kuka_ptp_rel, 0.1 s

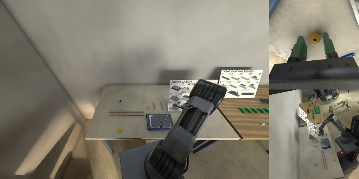R joints 55 43 107 0 30 -100, 309 -361 892, 0 0 -100, 70 -71 0, 39. Torso joints 582. Base. Camera 20 145 1615, 71 -19 -68, -26 -97 0

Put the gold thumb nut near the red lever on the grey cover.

PTP_REL {A1 -0.07, A2 0.26, A3 0.08, A4 -0.39, A5 -0.50, A6 0.40}
